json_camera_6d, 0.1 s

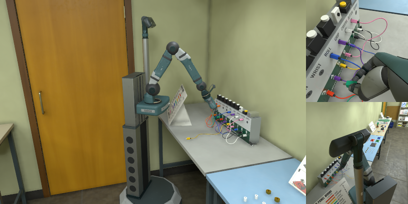R 496 60 1932, 44 50 75, 22 74 -63, 0, tips 15 39 122, 17 59 124, 7 45 62. Base. Camera 812, -3 -95 -30
{"arm": {"position": [0.496, 0.060, 1.932], "rotation": [0.868, -0.446, -0.218, 0.225, 0.745, -0.629], "gripper": 0.000, "thumb": [0.015, 0.039, 0.122], "index": [0.017, 0.059, 0.124], "middle": [0.007, 0.045, 0.062]}, "base": [0.000, 0.000, 0.000]}

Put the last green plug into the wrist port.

{"arm": {"position": [0.523, 0.063, 1.942], "rotation": [0.776, -0.447, -0.444, 0.143, 0.811, -0.567], "gripper": 0.000, "thumb": [0.022, 0.071, 0.104], "index": [0.023, 0.026, 0.105], "middle": [0.007, 0.045, 0.062]}, "base": [0.000, 0.000, 0.000]}
